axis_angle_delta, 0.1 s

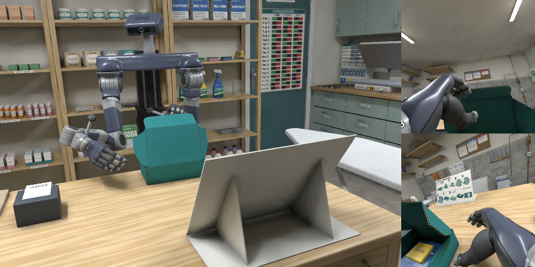R 595 -211 962, 10 83 -54, 98 0 18, 81, tips 15 -2 125, 21 95 126, 4 94 126, -13 96 122, -28 99 105. L 470 6 1068, 91 -28 -30, -39 -35 -85, 40, tips 15 -19 124, 21 -75 125, 4 -74 125, -12 -75 121, -28 -77 110. Base. Camera 1783 -248 1347, -93 27 -25, 29 96 -3

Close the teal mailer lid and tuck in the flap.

right position: -1.8 -0.6 1.0; rotation: 0.46 -0.28 -0.84 8.3; gripper: 6.4; thumb: 0.0 1.0 -0.1; index: 0.0 -0.9 -0.1; middle: 0.0 -1.1 -0.1; ring: 0.0 -1.1 0.0; little: 0.0 -0.7 0.3
left position: 0.0 3.5 -1.1; rotation: -0.88 0.42 -0.23 8.8; thumb: 0.0 0.0 0.0; index: 0.0 0.0 0.0; middle: 0.0 0.0 0.0; ring: 0.0 0.0 0.0; little: -0.1 0.0 0.0
base: 0.0 0.0 0.0
